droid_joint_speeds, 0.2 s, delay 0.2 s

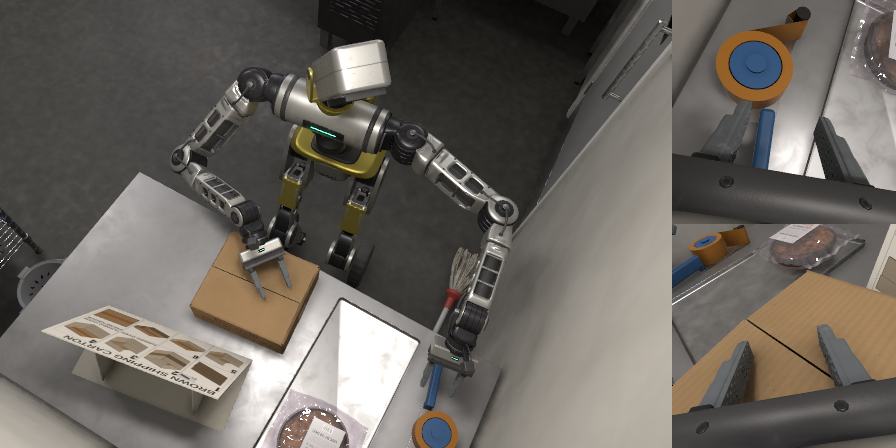R joints 49 27 -57 111 -144 49 23, 506 43 114, 59 68 -43, 75 -66 0, 62. L joints 86 73 -82 74 -93 53 5, 580 513 133, 65 0 -76, 5 -100 5, 61. Torso joints 409. Base. Camera 957 289 1562, -43 -11 -90, -38 92 7

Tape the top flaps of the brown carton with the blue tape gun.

[0.00, 0.00, 0.00, 0.00, 0.00, 0.00, 0.00, 0.44, -0.01, 0.00, 0.00, -0.01, 0.01, -0.01, -0.01, 0.45, 0.000, 0.000, 0.000, 0.00]
